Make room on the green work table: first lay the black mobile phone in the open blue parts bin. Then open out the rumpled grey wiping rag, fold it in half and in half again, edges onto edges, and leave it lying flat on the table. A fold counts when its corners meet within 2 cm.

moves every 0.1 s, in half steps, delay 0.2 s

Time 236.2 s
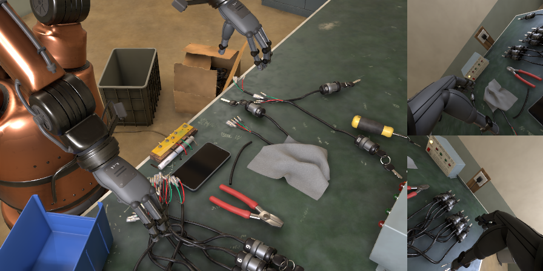C544 R468637353500600501579500439080t513490603i518589604m503590605r489590602e396549403 L514618433500600500421500561081t513510603i518411604m503411605r489410602e444542499

hold
R505504515
R512512538
R520520564
R526524582500502500500
R528528593
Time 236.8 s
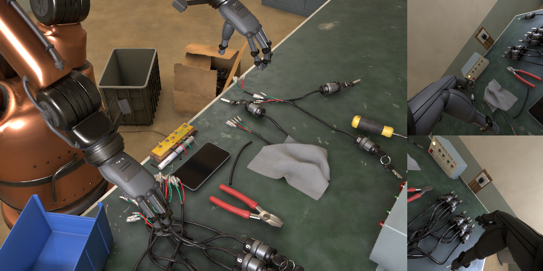C544 R471640360500600501579500439080t513490603i518589604m503590605r489590602e399549409 L514619433500600500421500561081t513510603i518411604m503411605r489410602e444542499

R531530596
R531532596
R531532596498502500500
R529532595
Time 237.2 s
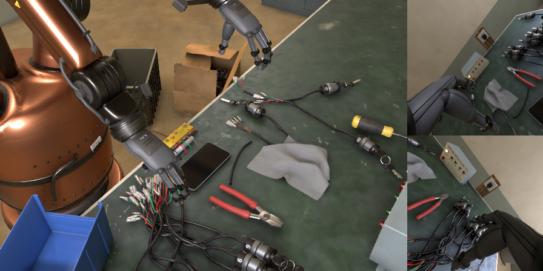C544 R477646380500600501579500438080t513490603i518589604m503590605r489590602e406552425 L514619433500600500421500561081t513510603i518411604m503411605r489410602e444542498

R529536595
R528542593
R527548588
R526552582
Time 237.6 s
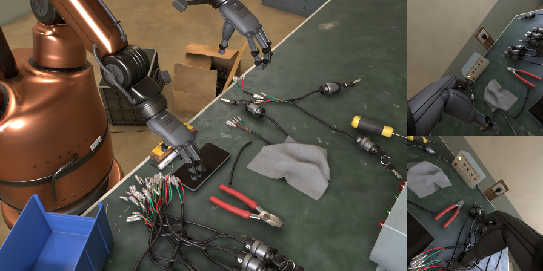C544 R483654400500600500578500437080t513490603i518589604m503590605r489590602e411560443 L514619433500600500421500561081t513510603i518411604m503411605r489410602e444542499

R523556577
R520550564
R514540546
R508524527
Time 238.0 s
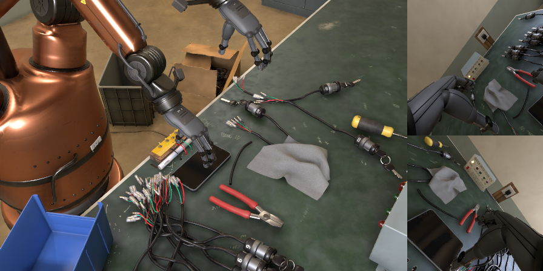C544 R488666417500600500578500437080t513490603i518589604m503590605r489590602e415571457 L514619433500600500421500561081t513510603i518411604m503411605r489410602e444542499

R504510511 L498498500
hold
hold
hold
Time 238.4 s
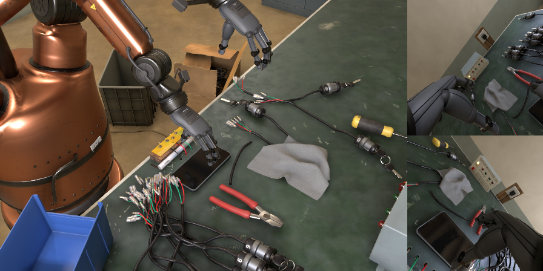C544 R489669420500600500578500438080t513490603i518589604m503590605r489590602e416574460 L514618433500600500421500561081t513510603i518411604m503411605r489410602e444542499

hold
R501516504
R504534509499502498500
R504548509
R504550509497500497500
R501544504499500498500
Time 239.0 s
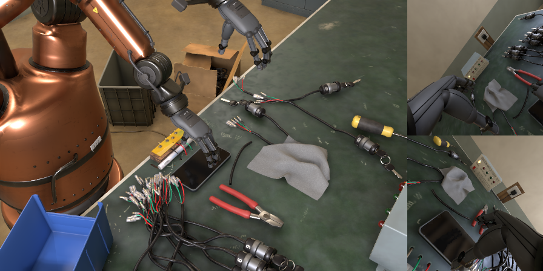C544 R490674422501600499578498437080t513490603i518589604m503590605r489590602e418580461 L514618433500600500421500561081t513510603i518411604m503411605r489410602e444542499

R501534502
R500518500
hold
hold
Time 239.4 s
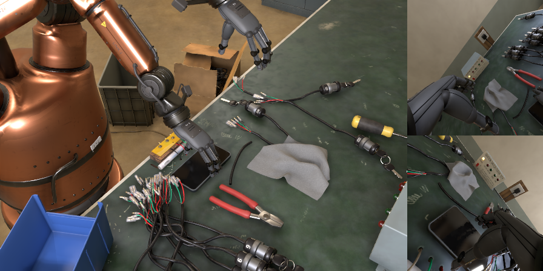C544 R490683422502600498578497437080t513490603i518589604m503590605r489590602e420585462 L514618433500600500421500561081t513510603i518411604m503411605r489410602e444542499

R500500500
hold
R500504500
R500508502
R500510502
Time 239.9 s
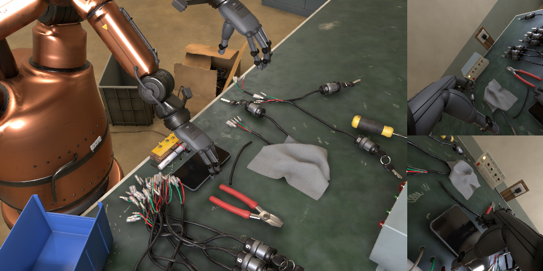C544 R490683422502600498578497437080t513490603i518589604m503590605r489590602e420586462 L514618433500600500421500561081t513510603i518411604m503411605r489410602e444542499

R498510500
R498512500
R498512500
R500500500
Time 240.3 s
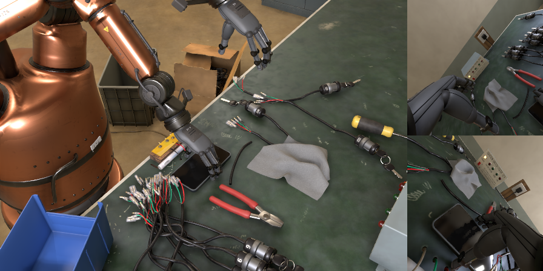C544 R490685422502600498578497437080t513490603i518589604m503590605r489590602e420587463 L514618433500600500421500561081t513510603i518411604m503411605r489410602e444542499

R500498500
hold
hold
hold
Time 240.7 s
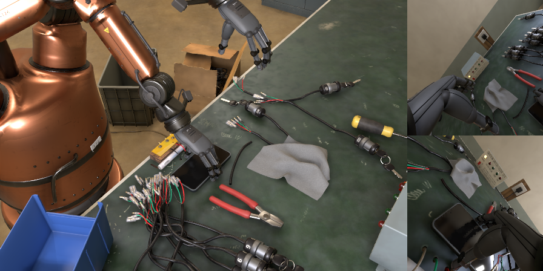C544 R490685422502600498578497437080t512489603i518589604m503590605r489590602e420587462 L514618433500600500421500561081t513510603i518411604m503411605r489410602e444542499

hold
Rt500504501i500497501m500496500r500497500
Rt500512501i500488501m500488500r500488500
Rm500488500
R498502500t500513501i500488500m500488500r500489500
R500506500t500511502i500499501m500501500r500499500
R500508500t500522502i500493502m500498500r500498500
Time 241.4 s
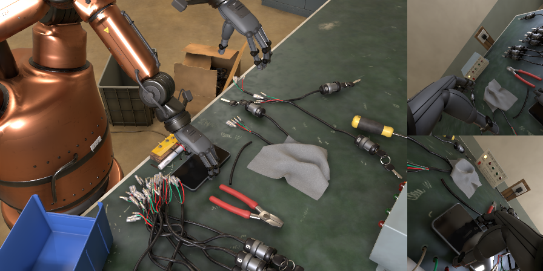C544 R490685422502600498578497437075t513494604i518581605m503582605r489581602e420587462 L514618433500600500421500561081t513510603i518411604m503411605r489410602e444542499

Rt501534501i499486503m500495501r500496500
R498510500t501535501m500493501r500496501
R498508500499498498500t501535499i500484501m500491500r501495501
hold
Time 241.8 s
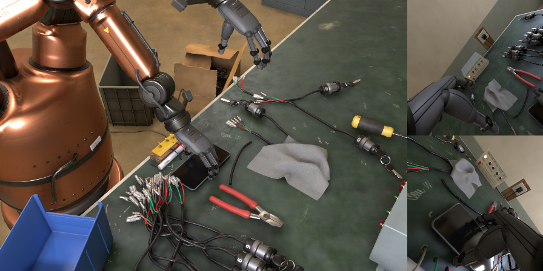C544 R491685423502600499578498437074t512495604i517581606m503582605r489582602e420587462 L513618433500600500421500561081t513510603i518411604m503411605r489410602e444542499

R500510500498500500500i500483501r501496500
hold
R498508500
hold
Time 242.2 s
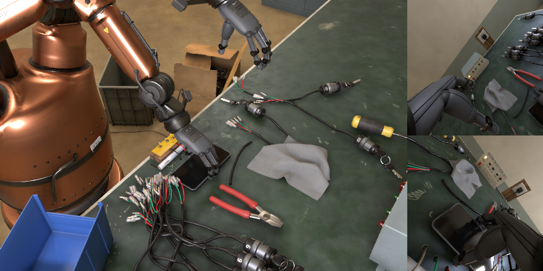C544 R491685423502600499578497437073t512495604i518581606m503581605r490582602e420587462 L513618433500600500421500561081t513510603i518411604m503411605r489410602e444542499

Rr500495501
hold
hold
R500494500
R500478500
